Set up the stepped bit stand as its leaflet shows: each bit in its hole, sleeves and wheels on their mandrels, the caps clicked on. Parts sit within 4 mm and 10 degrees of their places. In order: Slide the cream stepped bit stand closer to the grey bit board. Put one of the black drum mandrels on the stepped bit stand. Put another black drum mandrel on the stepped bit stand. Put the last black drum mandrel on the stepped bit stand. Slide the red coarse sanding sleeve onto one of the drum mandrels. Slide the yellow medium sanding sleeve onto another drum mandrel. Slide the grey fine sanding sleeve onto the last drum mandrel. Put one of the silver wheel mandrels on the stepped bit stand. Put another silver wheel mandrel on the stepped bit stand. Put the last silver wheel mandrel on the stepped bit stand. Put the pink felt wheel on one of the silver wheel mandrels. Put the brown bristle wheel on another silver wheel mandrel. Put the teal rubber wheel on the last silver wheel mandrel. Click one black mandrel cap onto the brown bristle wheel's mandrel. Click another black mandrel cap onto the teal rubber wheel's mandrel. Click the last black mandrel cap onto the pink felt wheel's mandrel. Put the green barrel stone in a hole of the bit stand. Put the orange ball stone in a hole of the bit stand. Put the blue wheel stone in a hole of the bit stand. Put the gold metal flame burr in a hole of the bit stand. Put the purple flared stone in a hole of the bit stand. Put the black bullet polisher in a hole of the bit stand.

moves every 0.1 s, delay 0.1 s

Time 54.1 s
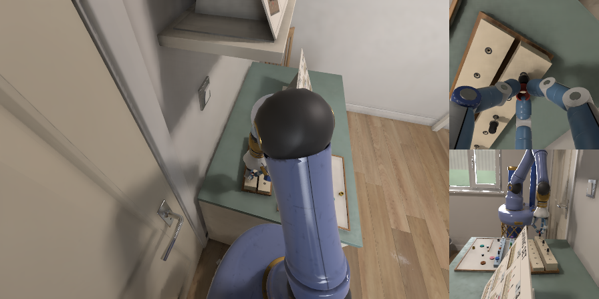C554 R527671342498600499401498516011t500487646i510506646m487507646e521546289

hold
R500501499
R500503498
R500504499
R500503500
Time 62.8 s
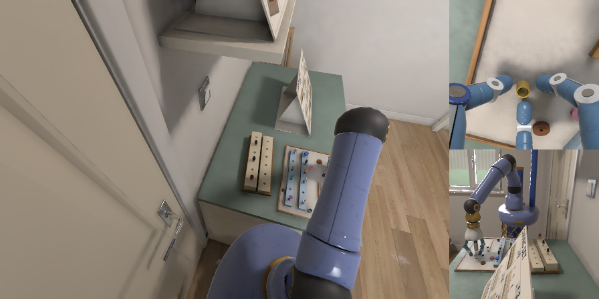C554 R621692355498600499408498539029t500477646i519512646m481511646e572577316

hold
Rt500502500i498498500m502499500
Rt500504500i496497500m504498500
Rt500504500
Rt500504500i496498500m504498500
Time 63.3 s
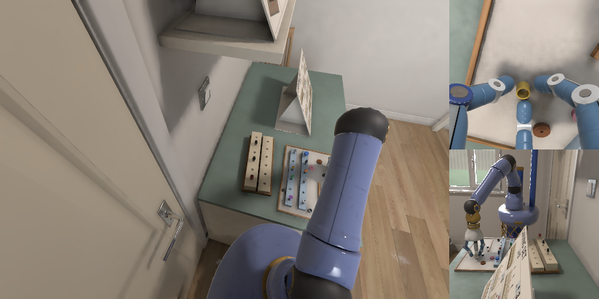C554 R621692355498600499408498539022t500481646i516509647m483510646e572577316

Rt500504500i496498500m504498500
Rt500504500i496498500m504498500
Rt500504500i496498500m504498500
Rt500504500i496497500m504497500
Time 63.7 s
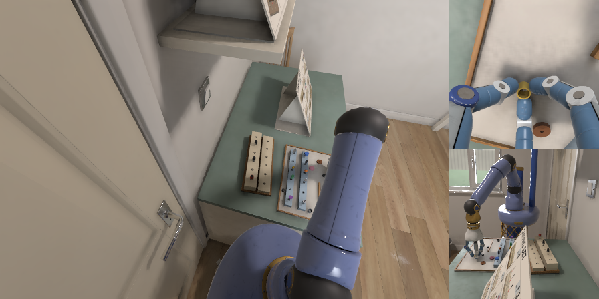C554 R621692355498600499408498539013t500485646i512507647m487508647e572577316

Rt500501500i499499500m501499500
R500497500t500503498i495497497m504497497
R501494500t500505497i493496495m507496495
R501491500m506496496
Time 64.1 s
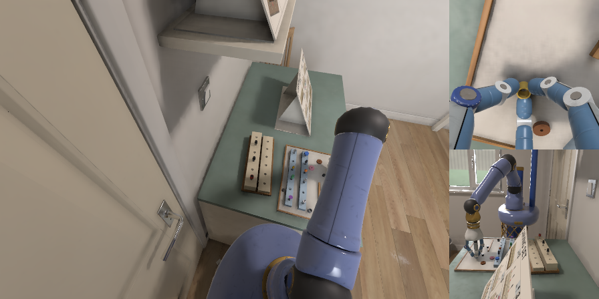C554 R621691355498600500408498539011t500486646i511506646m488507646e572576315

R500489499i494497497
R500486499m505497498e494493498
R500486500
R499492501
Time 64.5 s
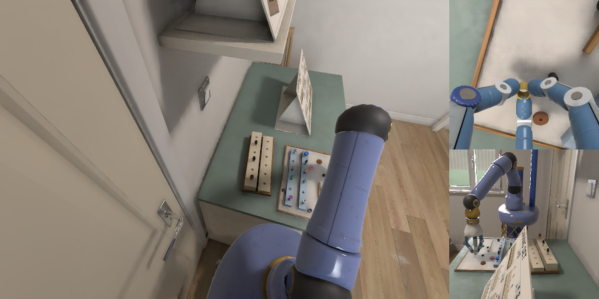C554 R621685355498600500408498538011t500486646i511507646m488507646e570573314

hold
hold
hold
R495494500i495495497m506497497
R487488500
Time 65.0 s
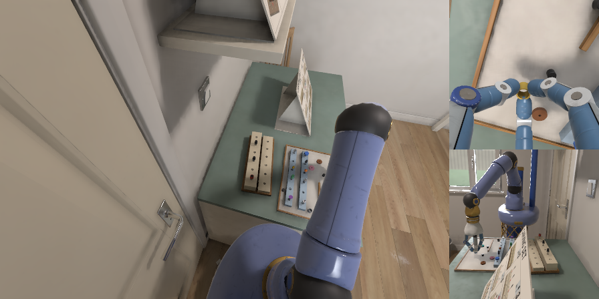C554 R621684355498600499408498539011t500486646i511507646m488507646e569572314

R474484502
R462484505500499500500
R453485506500498500500
R449487506500498500500e466483494
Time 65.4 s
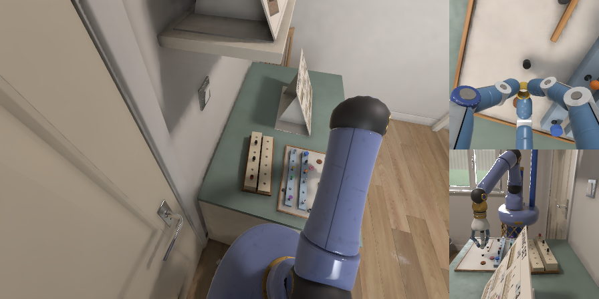C554 R608678357498600500407498538011t500486646i511506646m489507646e559563311

R447488506499498500500e465486494
R447488507e468487492
R447489506500498501500e470488491
R448489506500498501500
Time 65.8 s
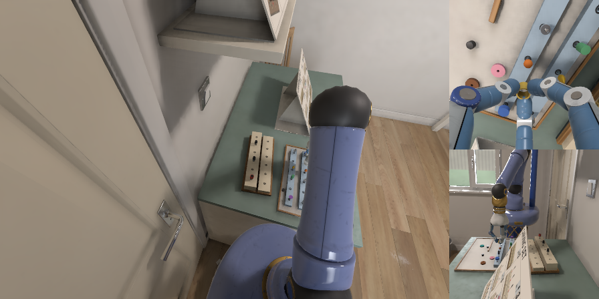C554 R584672360499600500406499535011t500486646i511506646m489507646e544557307

R447489507
R447490507499498500500
R448491507
R447492506500498501500
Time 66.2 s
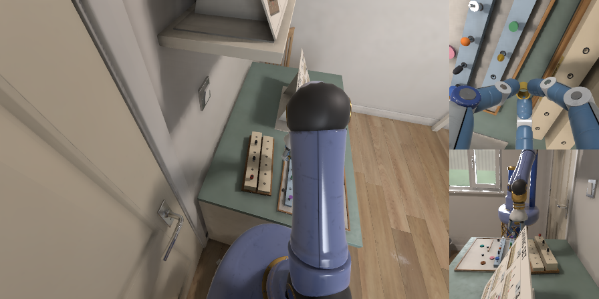C554 R561667363499600500405499533011t500486646i511506646m489507646e532554303

R447494506500498501500e475499493
R449498506e474503495
R457504505500499500500
R469508503
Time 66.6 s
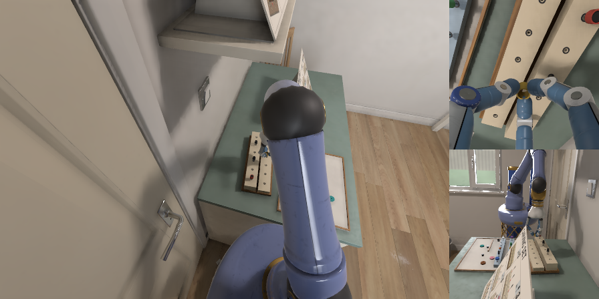C554 R538666365498600500405499531011t500486646i511506646m489507646e522554301

R482511502500499501500
R493511502i495497497m505495497
R499508501
R501505500
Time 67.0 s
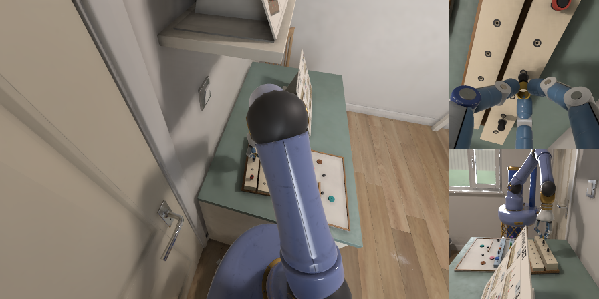C554 R531670366498600499405498530011t500486646i511506646m488507646e520557302

hold
hold
hold
R500501500
R499503500
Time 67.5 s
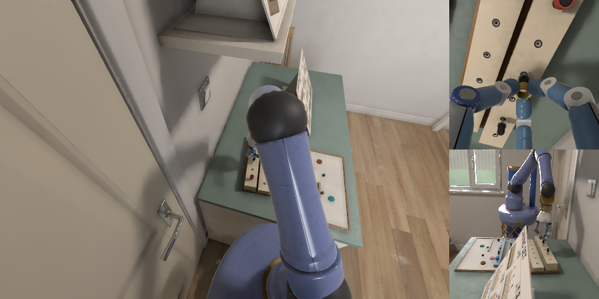C554 R531671366498600500405498530011t500486646i511506646m488506646e520557303

R499503501
R500503501i496496498m505497497
R500503500
R500502500
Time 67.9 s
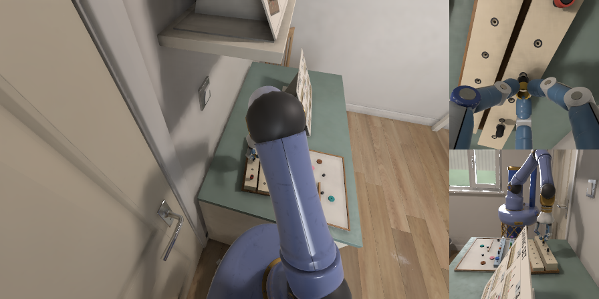C554 R531673366498600500405498530011t500486646i511506646m488507646e520558304

R500503500
R500504500
R501504500
R501504499
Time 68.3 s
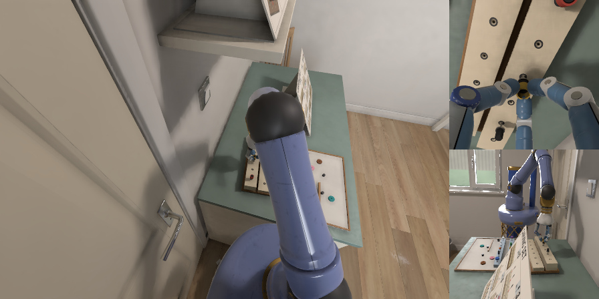C554 R531674366498600500404498530011t500486646i511506646m489507646e520559304

R500504499
R500503500
R501502500
R501501500
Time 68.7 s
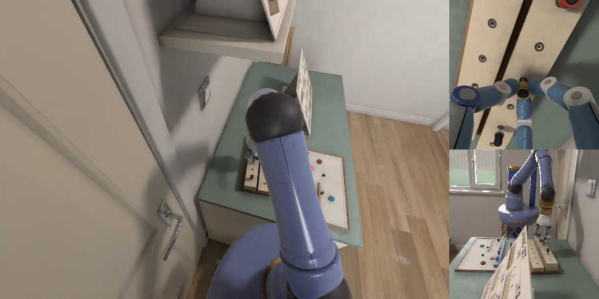C554 R531676366498600499404498530011t500486646i511506646m489507646e520559305

hold
hold
Rt500503499i498498499m502498499
Rt500499500i499500500m501500500
Ri501500500m499500500
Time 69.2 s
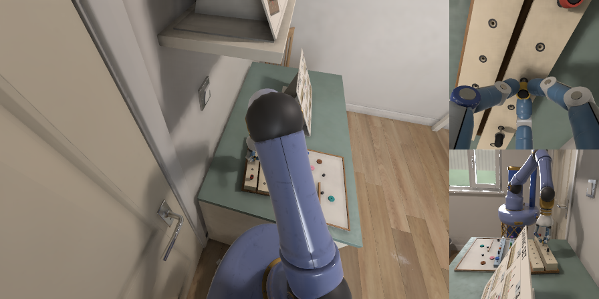C554 R531676366498600500405498530011t500486646i511506646m488507646e520559305

Rt500498500i502501500m499501500
Rt500498500i502501500m498501500
Rt500497500i503502500m497502500
Rt500496500i505503500m495503500
hold
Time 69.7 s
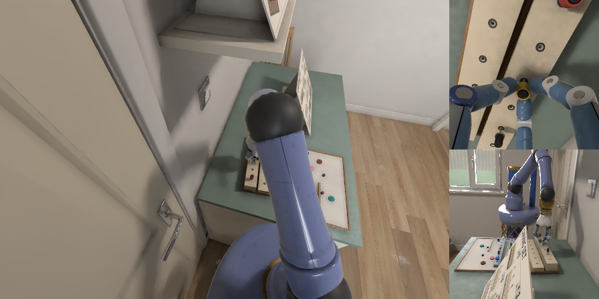C554 R531676366498600500405498530018t500482646i514508646m486508646e520559305

Rt500498500i503502500
Rt500499500m498501501
R500496500
R501488499
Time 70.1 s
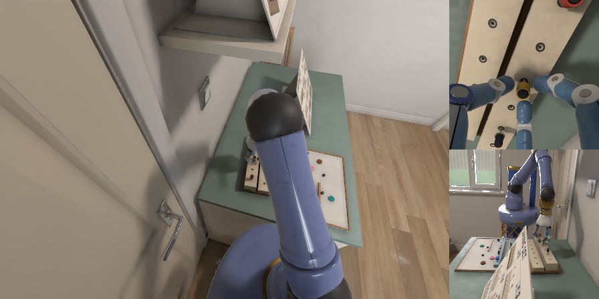C554 R531676366498600499405498530026t500479646i518510646m482511646e520559305

R507484492500501500500
R517484482500502500500
R526488474500503500500t500499500i501501500m499500500e509482484
R532492468500504500500
